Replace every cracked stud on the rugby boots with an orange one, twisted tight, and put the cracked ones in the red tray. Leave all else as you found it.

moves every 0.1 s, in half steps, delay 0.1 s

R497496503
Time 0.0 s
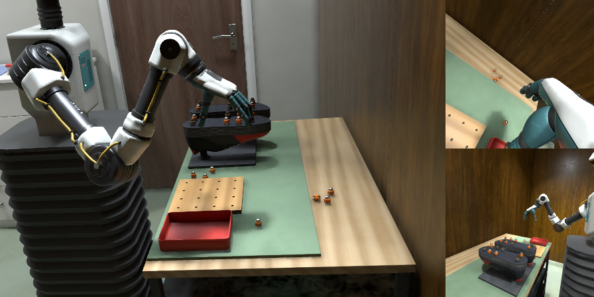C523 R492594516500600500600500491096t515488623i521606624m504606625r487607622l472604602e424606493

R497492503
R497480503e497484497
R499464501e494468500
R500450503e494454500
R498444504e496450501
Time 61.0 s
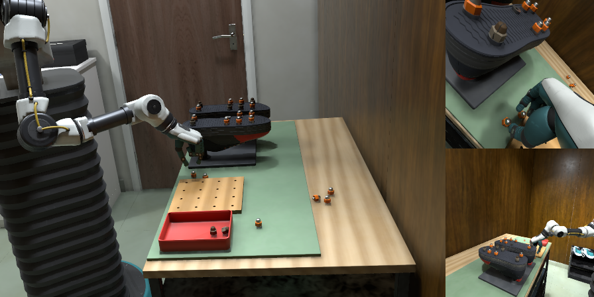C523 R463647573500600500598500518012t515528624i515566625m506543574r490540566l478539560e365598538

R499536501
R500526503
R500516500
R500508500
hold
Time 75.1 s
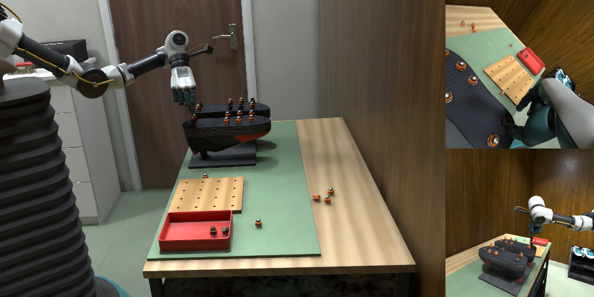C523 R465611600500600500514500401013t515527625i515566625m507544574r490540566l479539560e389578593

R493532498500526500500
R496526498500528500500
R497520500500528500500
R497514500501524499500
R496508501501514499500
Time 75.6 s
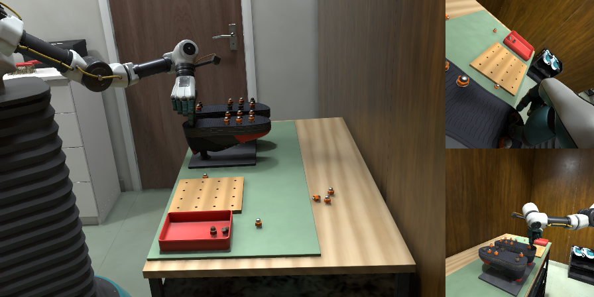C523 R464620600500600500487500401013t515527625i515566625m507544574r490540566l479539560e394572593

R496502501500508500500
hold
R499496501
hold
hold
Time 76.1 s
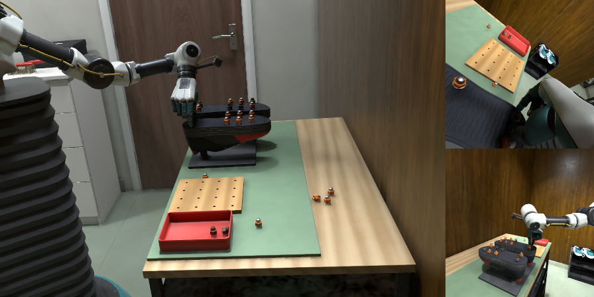C523 R464620600500600500484500401013t515527625i515566625m507544574r490540566l479539560e395571593

hold
Rt500506500i500495500
hold
Rt500506500i500495500
Rt500501500i500496500
R497496500500490500500t502516495i503485495m500500499r500500499l500501499
R497496500500474500500t504530487i506471487m500500497r500500497l501500498
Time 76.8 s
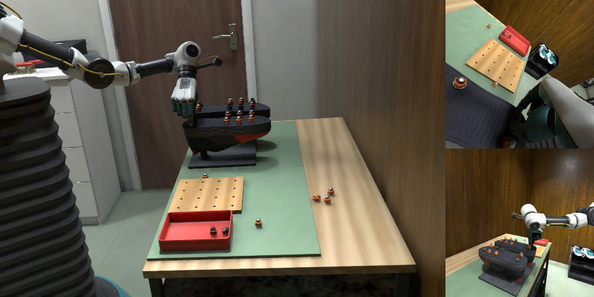C523 R464620600500600500484500401006t515532625i515562626m507544574r490540566l479539560e395571593

R497498500500462500500t505541478i508462478l501500497
R497496500500458497500m500500497r500500497l501500497
R499496499500458497500i508462478m500500497r500500497
R500496500500458500500m500500497r500500497l500500498
R500496500500460500500i508461477m500500497r500500497l500500498
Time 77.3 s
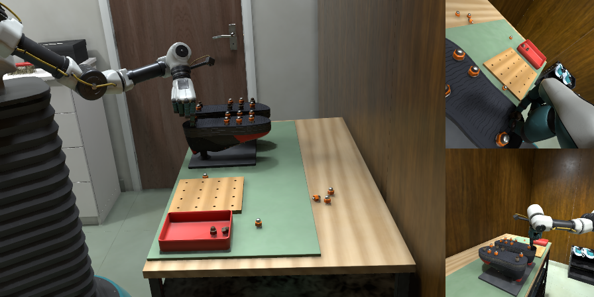C523 R464620600500600500515500401003t518535624i515561625m507544570r490540562l479539556e387580592

R500496500499462499500
R503496500500464497500t498538479m500500497r500501497l500501498
R503496500501464499500
R503496500501466499500m500500497l500501498
R504496502500468500500
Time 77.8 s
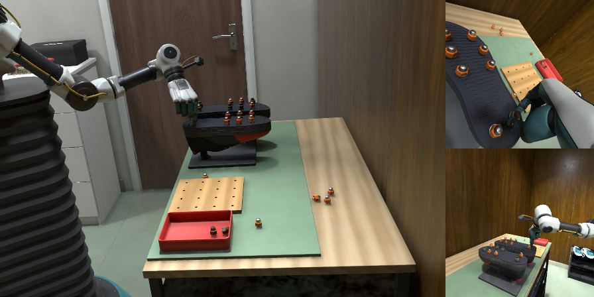C523 R464621600499600500550500413002t521535624i515560625m507544566r491541557l479540553e379587588

R503496503499476499500t496538479m500501498r499501499l500501499
hold
hold
Ri508460476r500502499l500501499
hold
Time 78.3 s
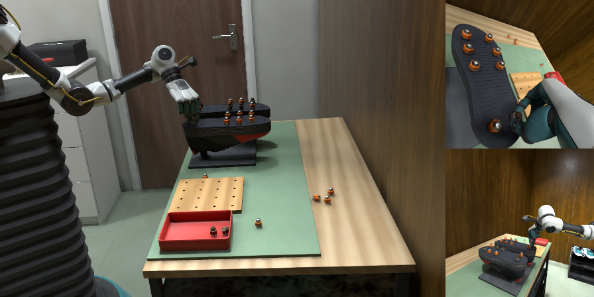C523 R464620600500600499561499421003t515535624i516561625m507545563r490541556l478541551e377589588

R497496500503496500500t506536482i507463479
R496496498501476501500t509530487i505469484m500500499
R496496498500454500500t511526490i504473487
R496496498500434500500t511524491i503476489
R496496498500422500500t510523492i503478491
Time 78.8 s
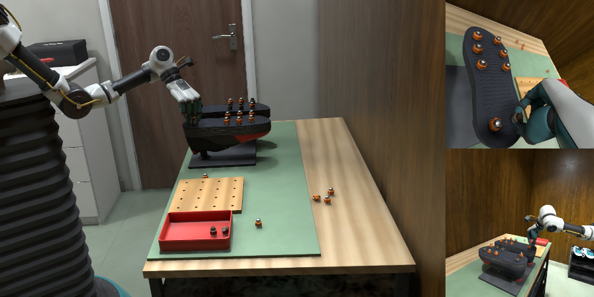C523 R465620600500600500577500437003t509534624i517559625m507545562r490543556l478542551e373593584

R497496500500416500500t509522493i502480492
R499498501500414500500t508521493i501481492
R497498503500414500500t507520493
R497498503500416500500i502482493
R498498504503414500500t505520493i501482493
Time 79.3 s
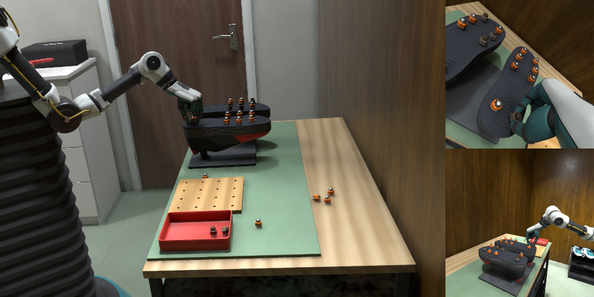C523 R465620599500600499600500500005t514533625i518560625m507545562r490543556l478542551e370598574

R498496504501414501500
R497496503500414500500t503519494i503483494
R498498504503416500500
R497498503501416501500
R497496503501416501500
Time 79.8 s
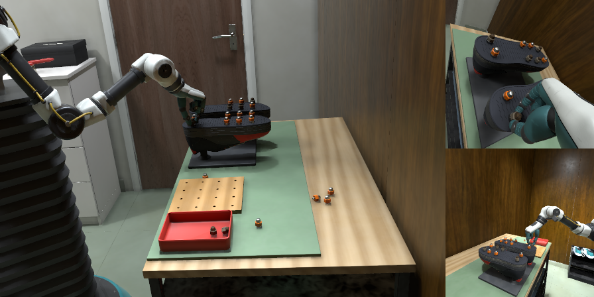C523 R465620600500600499566500575005t516533625i516560625m507545562r490543556l478542551e381596554

R496498504501416501500
R496498504501416501500
R497496503503426500500
R497494503503438500500
R496492504500452500500
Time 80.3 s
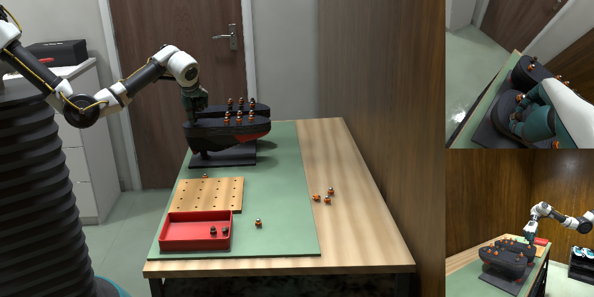C523 R465620600500600500505500600005t516533625i515560625m507545562r490543556l478542551e393588552

R494490503500464500500
R496492501500480500500
hold
hold
R497496500500500500500
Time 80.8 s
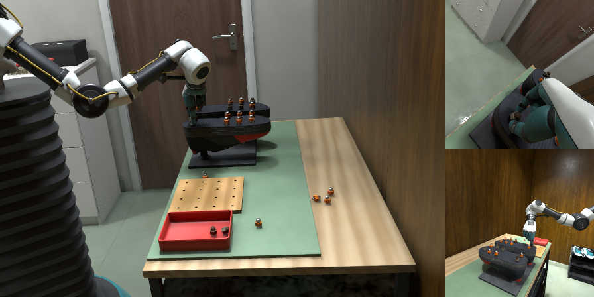C523 R465619600500600500477500597005t516533625i516560625m507545562r490543556l478542551e399584556

hold
R499482499500504500500
R499456496500510500500
R501442469500526500500
R508452425500548500500
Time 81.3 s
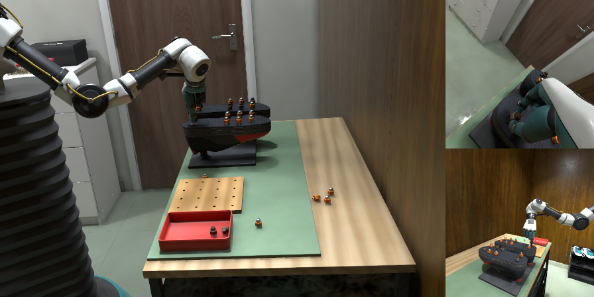C523 R465614599500600500483500598005t516533625i516560625m507545562r490543556l478542551e399584552

R511478390500564500500
R512504373500570500500
R513522372500572500500
R513532372500572500500
R513534375500572500500
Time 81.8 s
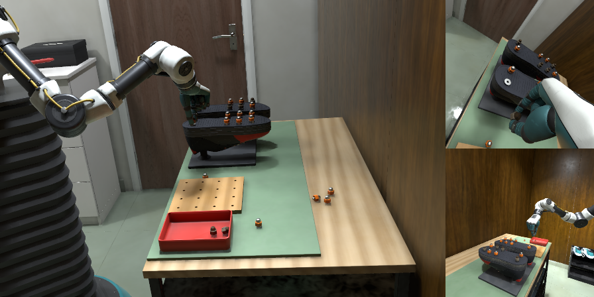C523 R468613569499600500541500591005t516533625i516560625m507545562r490543556l478542551e388581514

R513534375499570499500
R514534373499570499500
R514534373501572499500
R514534376501572499500
R514536373499572499500
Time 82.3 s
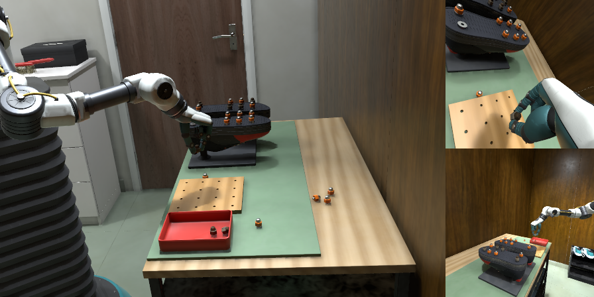C523 R472622539499600500584500554005t516533625i516560625m507545562r490543556l478542551e379569492

R514536373499572499500
R514536373500572500500
R516538375499572501500
R516542375497572500500
R514554382497572500500
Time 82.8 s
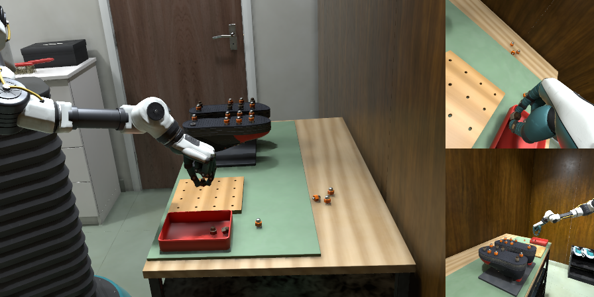C523 R476633502500600501599500486005t516533625i516560625m507545562r490543556l478542551e375566488

R512568394499572499500
R506578429500556500500
R498574472499530501500t501519494
R497556500
R497532508
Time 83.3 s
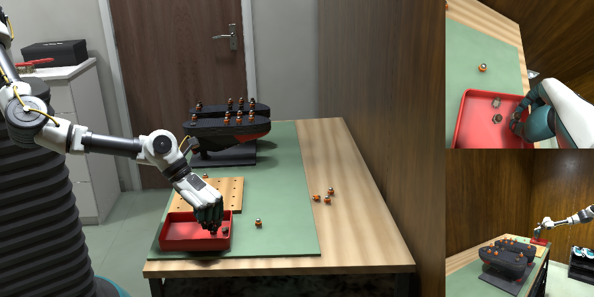C523 R478651481500600501583500444005t516533625i516560625m507545562r490543556l478542551e380580504

R497512506
hold
hold
hold
hold
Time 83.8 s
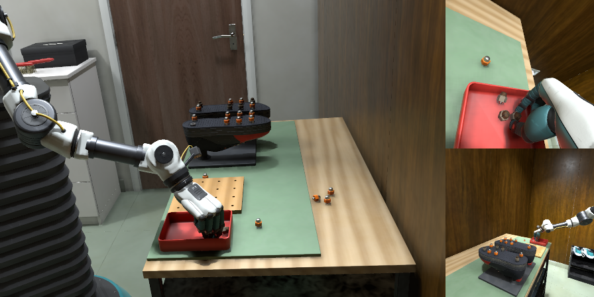C523 R478654482500600500583500444005t515533625i516560625m507545562r490543556l478542551e380581506

hold
R498496504
hold
R500496503
hold
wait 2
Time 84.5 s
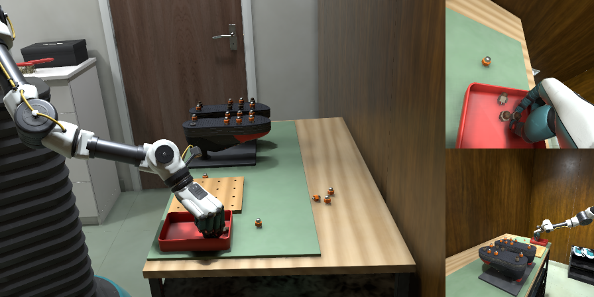C523 R479654482500600500583500444005t515533625i516560625m507545562r490543556l478542551e381581507

R497494503t500509497i501491497
R497492503t501500500i500499500
R499492501t500498500i500502500
R499490501t500496500i500504500
R499476501t500494499i500506499m500500502r500499502l500499501
R499460501500498500500m500497504r500497503l501497503
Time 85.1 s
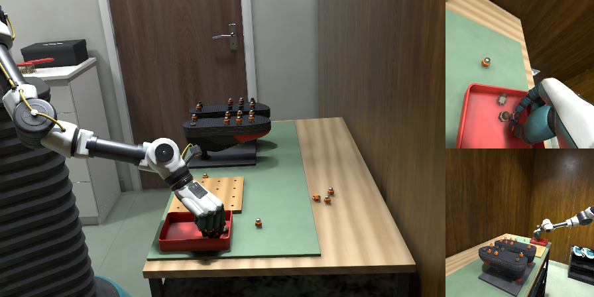C523 R479652482500600500583500444011t515529625i515565625m507545563r490543556l478542551e380581505

R500448508500486500500t500498500i500502500m499499506r500498506l500499504
R502446517500472500500m499500506r500499504l500499503
R505462523500470500500t500501500m500500506l501499506
R506480524500474500500m500500505r500500502
R503494519500484500500m500499503
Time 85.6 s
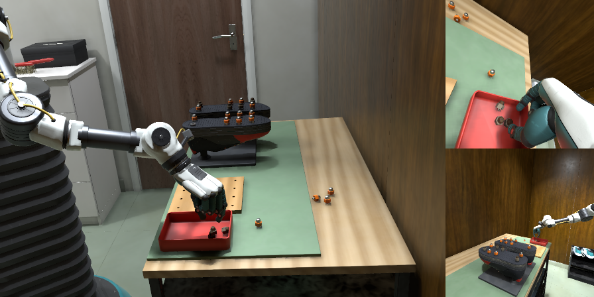C523 R480642486500600500592500461013t515527624i516567625m506543572r490541562l479539558e378574496

R502496511m500500502r500500502
R500498506r500500502
Rr500500502
Rr500500502
Rm500500501
hold
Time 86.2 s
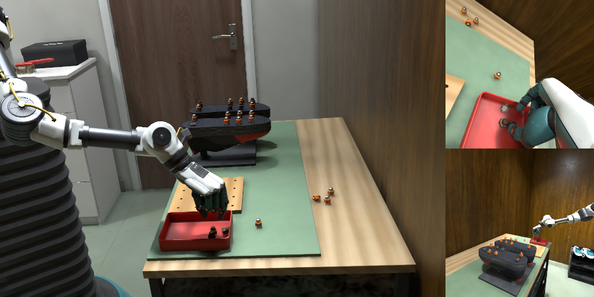C523 R480642487500600500593500464013t515527624i516567625m507543574r490540565l479539559e378575497

B499498502
R497496503500498500500 B497494507
B494488513
B491482520
B489476526
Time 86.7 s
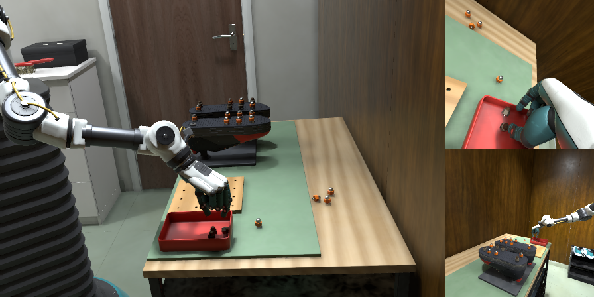C523 R483642488500600499595500467013t515527624i516567625m507543574r490540566l479539559e380574495

B487472531
B485469534
B485468536
R498494504500500500500 B485467537
B485469535
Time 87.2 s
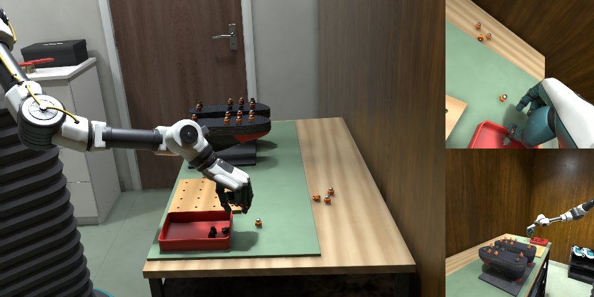C523 R498642492500600500598500481013t515527624i516567625m507543574r490540566l479539559e396574484

B486471532
B488474528
B490479523
B493486517
B496492510
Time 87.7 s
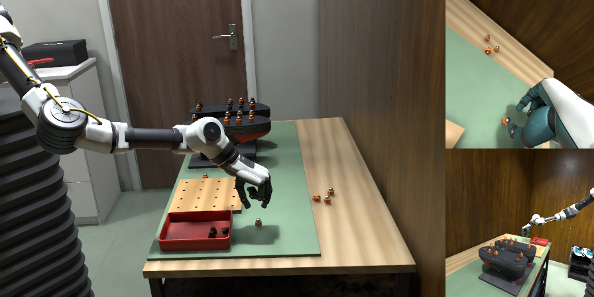C523 R508643496500600500600500491013t515527624i516567625m507543574r490540566l479539559e407574478

hold
hold
hold
hold
hold
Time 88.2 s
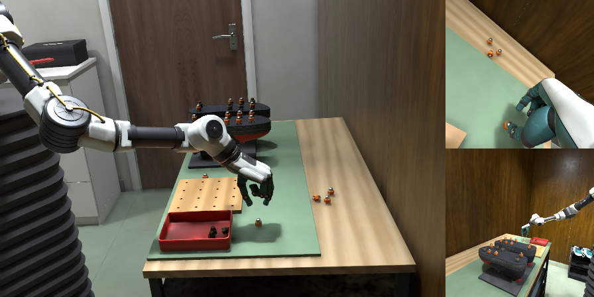C523 R509642497500600500600500491013t515527624i516567625m507543574r490540566l479539559e408574478

hold
hold
hold
hold
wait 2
R497514497
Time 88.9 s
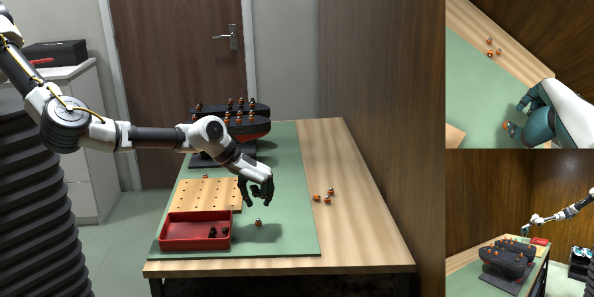C523 R509642497500600500600500491013t515527624i516567625m507543574r490540566l479539559e408574478

R496530493
R495542491
R496540493
R496534496
R496524498
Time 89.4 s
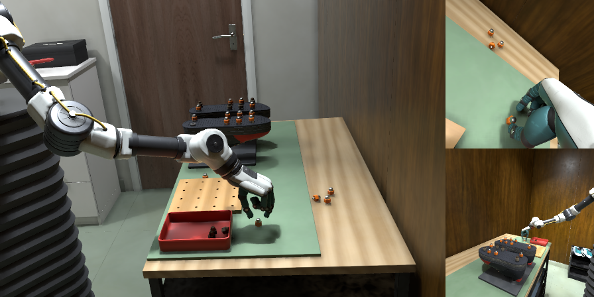C523 R508652495500600500600500491013t515527624i516567625m507543574r490540566l479539559e407579484

R497516500
R497508503
hold
R497496500
R497496500
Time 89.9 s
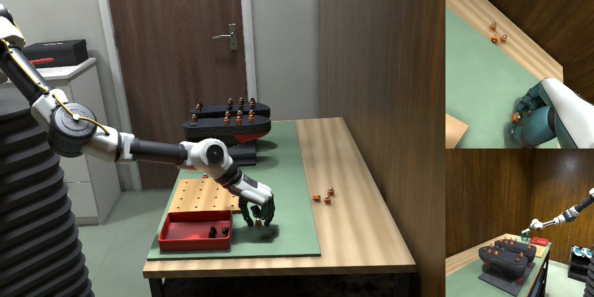C523 R508655495500600500600500491013t515527624i516567625m507543574r490540566l479539559e407581487

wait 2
Rt500505500i500495500
hold
Ri500495500
Rt499504500i500495500
Rt499500500i500497500
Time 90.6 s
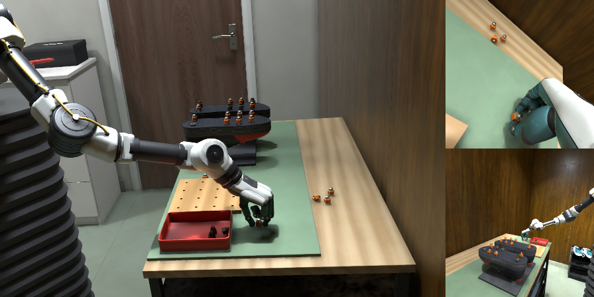C523 R508655495500600500600500491006t515531625i515563626m507543574r490540566l479539559e407581487

Rt500505498i500495498m500500499
Rt502510496i502490496m500500497r500500497l500500498
Rt502515495i502487495
R497480503500498500500m500500497r500500497l501500497
R497454506500494500500m500500497r500500497l501501497
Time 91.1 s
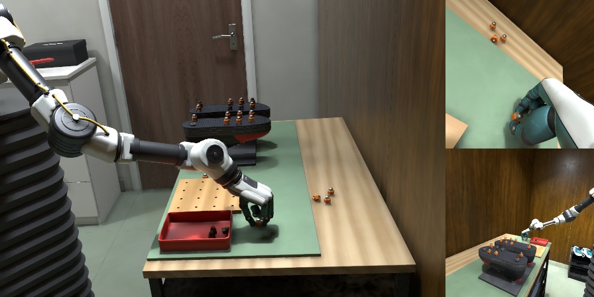C523 R508654495500600500600500492004t515532624i516561625m507543571r490540563l479539557e407580486

R489432526500478500500m500500497
R472426564500452500500m500500497r500500497l500500498
R456432597500432500500m500500497r500500497l500500498
R448440615500424500500
R446446619501422501500m500500497r500501498l500501498
